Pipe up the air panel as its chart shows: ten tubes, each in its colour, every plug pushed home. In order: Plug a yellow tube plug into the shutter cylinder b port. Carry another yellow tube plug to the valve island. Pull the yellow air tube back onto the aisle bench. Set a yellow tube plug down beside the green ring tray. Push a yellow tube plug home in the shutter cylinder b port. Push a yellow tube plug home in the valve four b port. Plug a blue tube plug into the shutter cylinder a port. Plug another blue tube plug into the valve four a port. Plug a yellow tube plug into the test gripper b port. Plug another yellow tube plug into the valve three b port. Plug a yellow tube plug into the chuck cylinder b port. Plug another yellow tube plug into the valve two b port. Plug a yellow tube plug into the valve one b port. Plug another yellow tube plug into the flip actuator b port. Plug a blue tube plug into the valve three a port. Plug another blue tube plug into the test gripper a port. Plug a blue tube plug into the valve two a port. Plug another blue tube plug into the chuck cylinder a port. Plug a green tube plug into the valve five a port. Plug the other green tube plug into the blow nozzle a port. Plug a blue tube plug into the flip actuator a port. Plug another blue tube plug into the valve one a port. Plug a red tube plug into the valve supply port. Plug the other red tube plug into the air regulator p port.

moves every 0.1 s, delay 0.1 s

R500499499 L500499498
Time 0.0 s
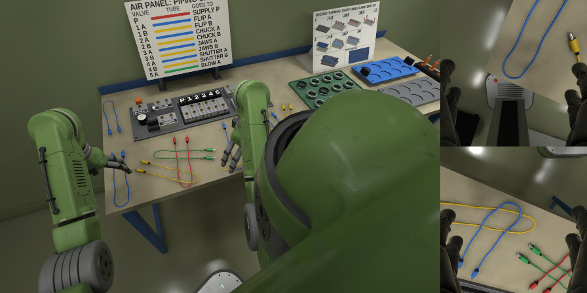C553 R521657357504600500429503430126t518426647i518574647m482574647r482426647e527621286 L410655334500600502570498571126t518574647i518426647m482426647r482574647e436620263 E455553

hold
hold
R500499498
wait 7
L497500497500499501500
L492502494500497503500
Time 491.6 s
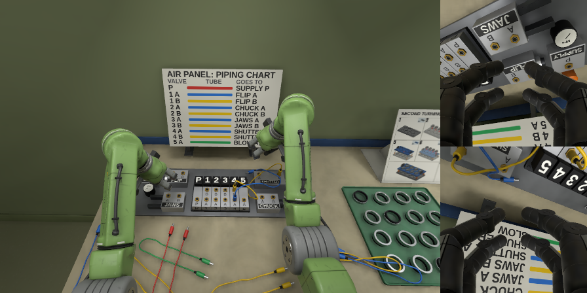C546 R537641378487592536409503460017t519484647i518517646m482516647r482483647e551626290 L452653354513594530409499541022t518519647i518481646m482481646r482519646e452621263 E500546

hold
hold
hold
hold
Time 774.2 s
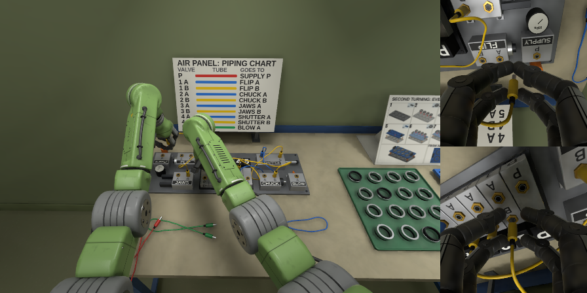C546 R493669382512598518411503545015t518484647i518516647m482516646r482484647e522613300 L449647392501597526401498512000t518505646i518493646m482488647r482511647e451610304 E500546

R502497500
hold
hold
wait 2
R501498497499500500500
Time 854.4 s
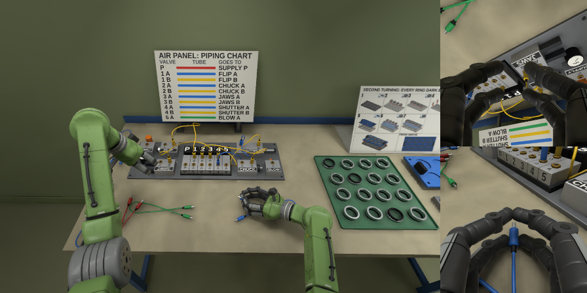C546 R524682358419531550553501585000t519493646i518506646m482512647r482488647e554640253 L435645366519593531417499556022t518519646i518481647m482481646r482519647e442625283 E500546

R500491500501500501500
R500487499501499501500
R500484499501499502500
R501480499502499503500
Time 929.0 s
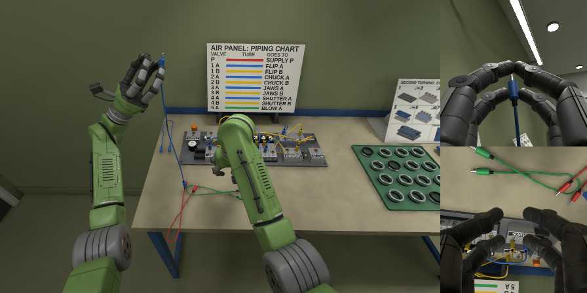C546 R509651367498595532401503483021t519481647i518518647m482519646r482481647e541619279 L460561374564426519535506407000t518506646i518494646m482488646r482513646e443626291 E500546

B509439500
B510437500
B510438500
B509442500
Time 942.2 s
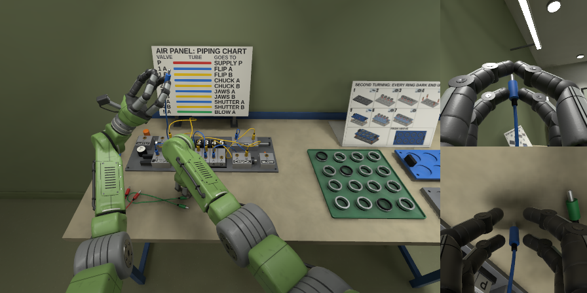C546 R475681366509599514437516424020t519482647i518518647m482518646r482482647e515614295 L462570372568430520535507406000t518506646i518494646m482488646r482513646e441629287 E500546

Rt500505500i500495500m500495500r500505500
Rt500505500i500495500m500495500r500505500
Rt500505500i500495500m500495500r500505500
Rt500505500i500495500m500500499r500500499
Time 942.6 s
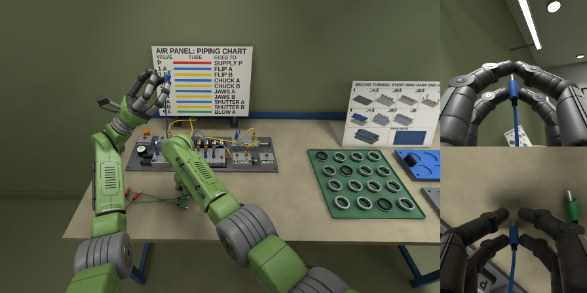C546 R475681366509599514437516424007t519489647i518512647m482513647r482487647e515614294 L462570372568430520535507406000t518506646i518494646m482488646r482513646e441629287 E500546

Rt500505500i500495500m500500499r500500499
Rt500501500i500499500m500497499r500503499
Rt500503498i500495497m500491498r500509498
Ri500494496m500491497r500509497
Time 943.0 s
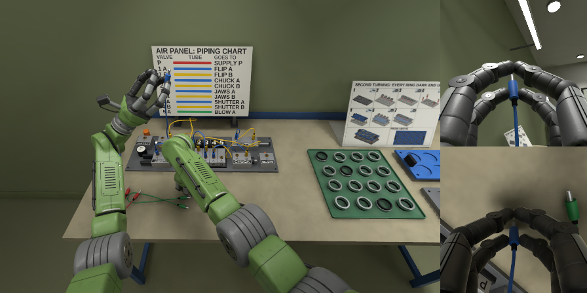C546 R475681366509599514437516424000t519493647i518508647m482513647r482487647e515614295 L462570372568430520535507406000t518506646i518494646m482488646r482513646e441629287 E500546

Ri500494497r500509497
Ri500495498
R502499499m500492497
R503495498
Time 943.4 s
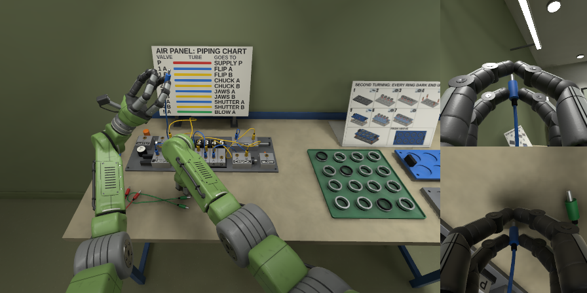C546 R475681366509599514437516424000t519494646i518507646m482512647r482488647e515614295 L462570372568430520535507406000t518506646i518494646m482488646r482513646e441629287 E500546

R506492498
R508489498
R509487499 L501499498
R511484499 L500503497501498503500
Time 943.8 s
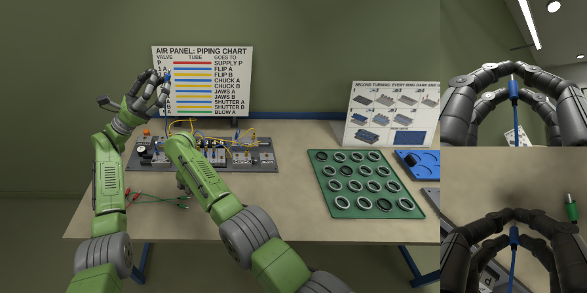C546 R477678366509599514437516424000t519494646i518506646m482512647r482488647e517614294 L462570372568430520535507406000t518506646i518494646m482488646r482513646e441629287 E500546

R513483499500501500500 L499508497502497506500
R515484500500502501500 L498513496503495510500
R516485502500502503500 L497516495503493513500
R516486503501503504500 L496518494504492514500
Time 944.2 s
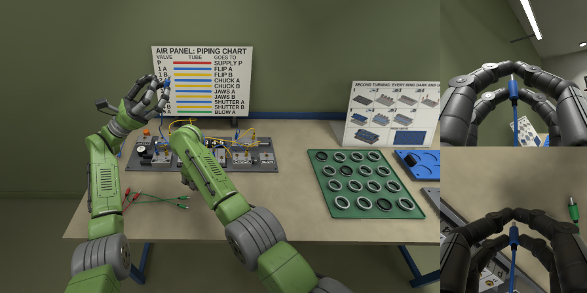C546 R483672366508599514435516425000t519494646i518506646m482512647r482488647e520613293 L461574371574436522539514409000t518506646i518494646m482488646r482513646e439630286 E500546

R517486504501505504500 L496519494505492515500
R518487505501506505500 L497520494506492515500
R518488506502506506500 L498520495506493515500
R518490507502506506500 L499518495506493515500
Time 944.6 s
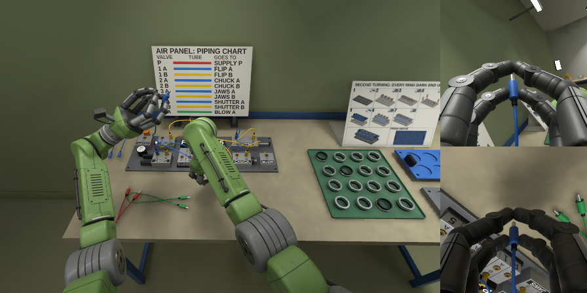C546 R489666369502599515429512430000t519494646i518506646m482512647r482488647e525614292 L460583369583451527545529415000t518506646i518494646m482488646r482513646e437631283 E500546

R518490508502507506500 L499517495507493516500
R517489508502508506500 L499517496507493516500
R517490508501509506500 L499516496508494515500
R518490509502509506500 L500515496508494514500
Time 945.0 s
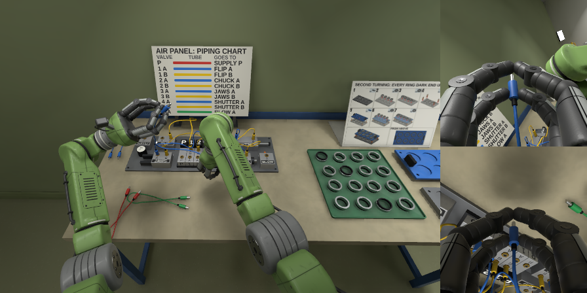C546 R495662372495598518422508438000t519494646i518506646m482512647r482488647e530614291 L460592368589467532545547424000t518506646i518494646m482488646r482513646e435632281 E500546

R518490509502509505500 L500514497508494515500
R518490508502508504500 L500514498509494515500
R517490508501508503500 L501513497510495514500
R517491508501508502500 L502513497510495514500
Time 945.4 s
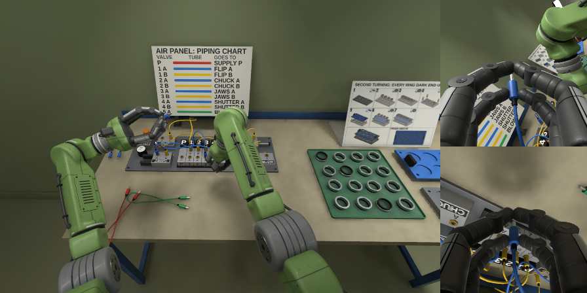C546 R502658377491597522414503449000t519494646i518506646m482512647r482488647e534614292 L460599367591482537539565435000t518506646i518494646m482488646r482513646e435633279 E500546

R517490509501509502500 L502512498510495514500
R517490508501509501500 L502511498510496514500
R517490509501510501500 L502511497510496514500
R517490509501510501500 L502512497510496514500
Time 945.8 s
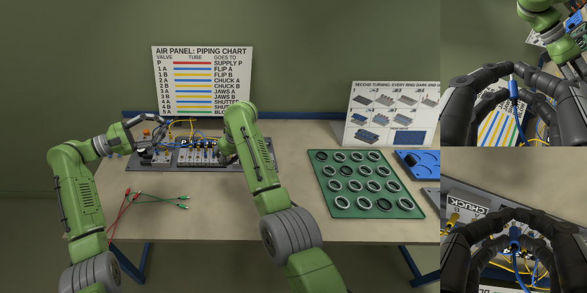C546 R509655381492597524408502460000t519494646i518506646m482512647r482488647e537612293 L461605367591494541529580448000t518506646i518494646m482488646r482513646e435634277 E500546

R517490510501510501500 L502511497510496514500
R517490510501510500500 L502510498510496514500
R516492510501510500500 L502510498511497514500
R516491510502510500500 L502510498511497515500
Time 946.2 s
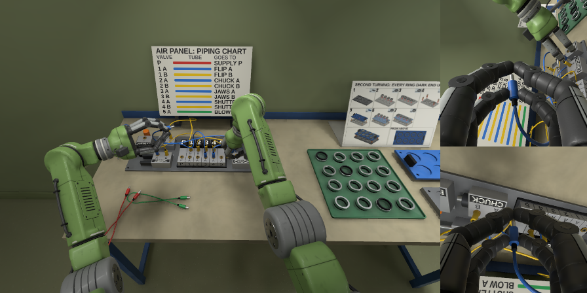C546 R515651386495597526403501474000t519494646i518506646m482512647r482488647e538610296 L461611366588505546514591462000t518506646i518494646m482488646r482513646e437636275 E500546

R516491510502511500500 L502510498510498515500
R514492510501511500500 L502509498510498514500
R512493509501510500500 L502510498510498514500
R511494508501508499500 L503510498509498515500
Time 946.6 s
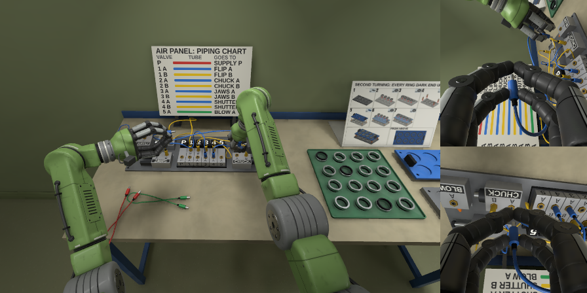C546 R521648391498596528401501489000t519494646i518506646m482512647r482488647e540607299 L461617366585516551496597477000t518506646i518494646m482488646r482513647e438637273 E500546

R510495506501507499500 L503510498509499516500
R508495506501506499500 L502509498509499516500
R506496505500505500500 L502510499509499515500
R504497502500503500500 L502510499508500515500
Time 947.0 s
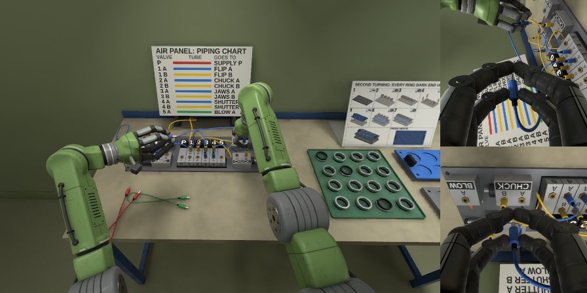C546 R525646394503596528400503500000t519494646i518506646m482512647r482488647e540604302 L462623367578528556472595491000t518506646i518494646m482488646r482513646e440639270 E500546

L503510498507500516500
L503510498507500517500
L503510498507501517500
L503510498506501517500
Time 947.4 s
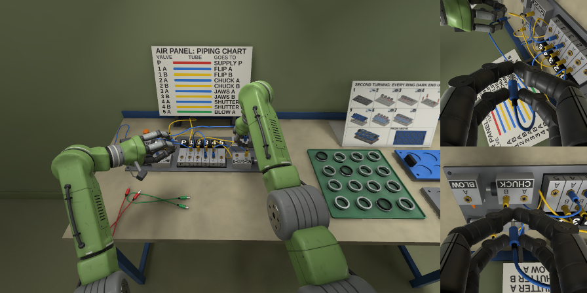C546 R526646394503596528400503501000t519494646i518506646m482512647r482488647e540604302 L462628367571538559453588500000t518506646i518494646m482488646r482513646e442640269 E500546

L503511498505501517500
L503511499504502517500
L503511500503502517500
L504511500503502517500
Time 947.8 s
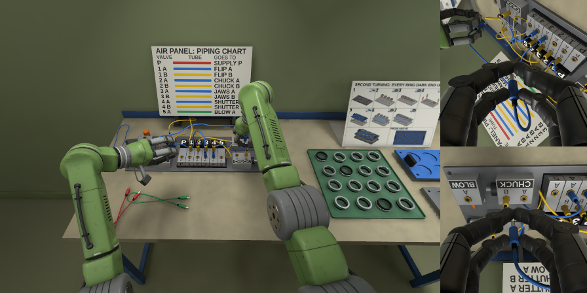C546 R526646394503596528400503501000t519494646i518506646m482512647r482488647e540604302 L462633367562551560433574507000t518506646i518494646m482488646r482513646e444640268 E500546

L504511500502503518500
L505511500501503518500
L505511501501503518500
L506511502500504517500
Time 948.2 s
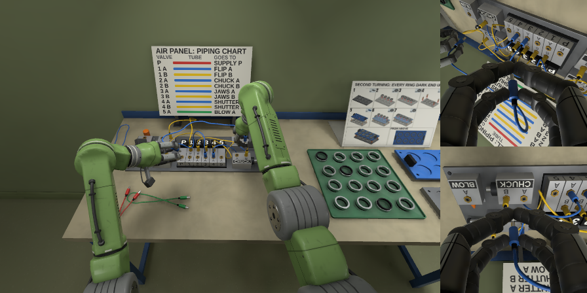C546 R526646394503596528400503501000t519494646i518506646m482512647r482488647e540604302 L462638368549563560417554512000t518506646i518494646m482488646r482513646e446640269 E500546

L506511502499504517500
L506511502498504517500
L506512502497505517500
L506511503496506517500
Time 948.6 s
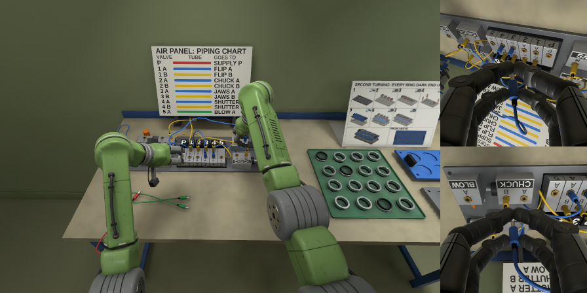C546 R526646394503596528400503501000t519494646i518506646m482512647r482488647e540604302 L463643369536575556407532517000t518506646i518494646m482488646r482513646e449639272 E500546

L506511503495506516500
L506512503495506515500
L506512503494506515500
L506511503493506514500
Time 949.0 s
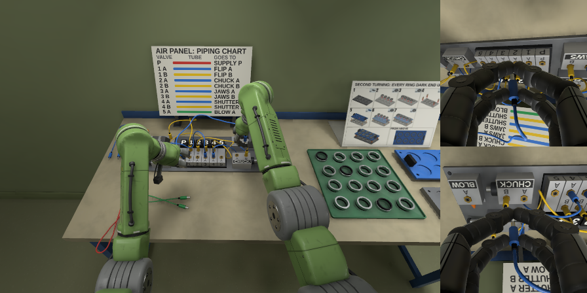C546 R526646394503596528400503501000t519494646i518506646m482512647r482488647e540604302 L465648371522585547404512524000t518506646i518494646m482488646r482513646e452637277 E500546

L506510503493506512500
L504508502494505508500
L503505501496504506500
hold
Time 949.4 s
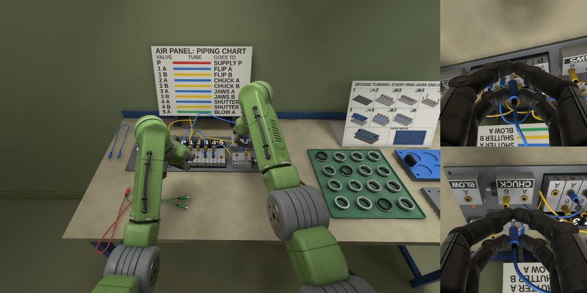C546 R526646394503596528400503501000t519494646i518506646m482512647r482488647e540604301 L466652372512592537405500531000t518506646i518494646m482488646r482513646e455634283 E500546

L501500499499501501500
hold
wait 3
L499499499
R499500499 L499500499
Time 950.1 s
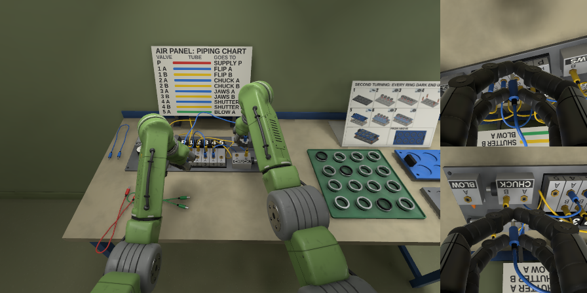C546 R526646394503596528400503501000t519494646i518506646m482512647r482488647e540604302 L466653372511593536406499533000t518506646i518494646m482488646r482513646e456633285 E500546

hold
hold
hold
R499499498500502500500
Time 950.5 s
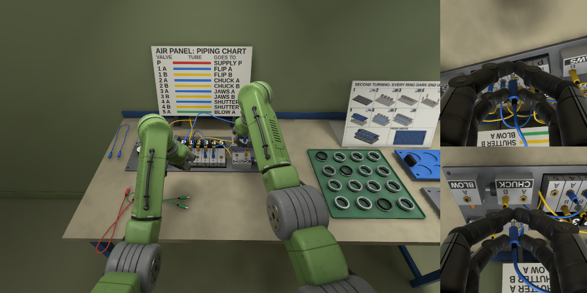C546 R525646394503596528400503501000t519494646i518506646m482512647r482488647e540604302 L466653372511593536406499533000t518506646i518494646m482488646r482513646e456633285 E500546

R498500498500505500500
R496501499500508501500
R495503500501511501500 L500499499
R494504500501512501500
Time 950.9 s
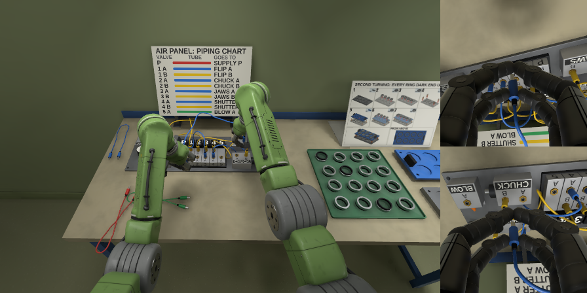C546 R524647394505596528400502510000t519494646i518506646m482512647r482488647e539604302 L466653372511593536406499533000t518506646i518494646m482488646r482513646e455633285 E500546

R494505500500511501500
R494506501500511501500
R494508502500512501500
R494511503500512501500
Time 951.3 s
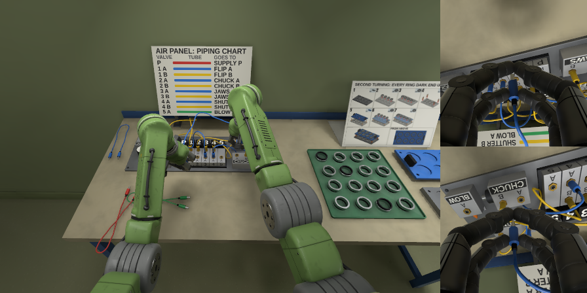C546 R522649395508596527403501526000t519494646i518506646m482512647r482488647e537603303 L466653372511593536406499533000t518506646i518494646m482488646r482513646e456633285 E500546

R493513503500511501500
R494516504501509500500
R495518506501507500500
R496519507
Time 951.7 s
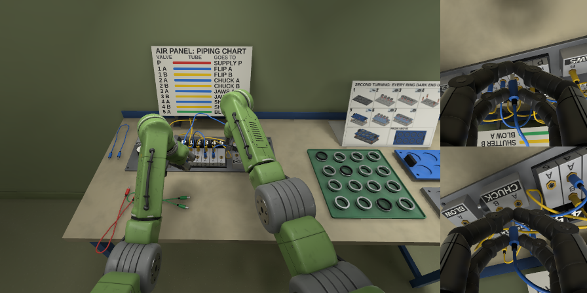C546 R519656398512596525408500540000t519494646i518506646m482512647r482488647e534603305 L466653372511593536406499533000t518506646i518494646m482488646r482513646e456633285 E500546

R497518507
R498519506
R499518504
R500515501
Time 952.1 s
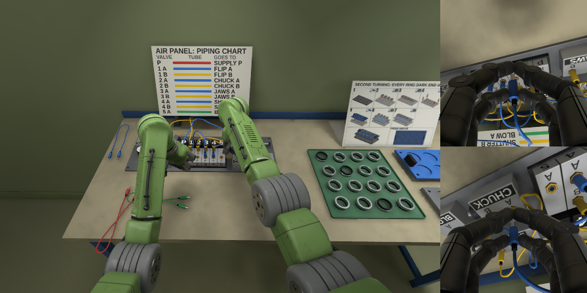C546 R518664401512596525409500542000t519494646i518506646m482512647r482488647e533603308 L466653372511593536406499533000t518506646i518494646m482488646r482513646e456633284 E500546

R500510499
hold
hold
R501499499
